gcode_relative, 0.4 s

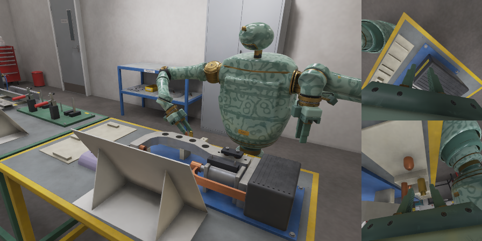R 345 -232 54, -6 70 -71, -100 -9 0, 40. L 423 300 205, 0 0 -100, 87 50 0, 30. Base. Camera 1274 388 545, -76 -54 -36, -59 81 2

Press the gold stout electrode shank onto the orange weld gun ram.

T1 G91 G1 X-1.8 Y16.5 Z-15.9
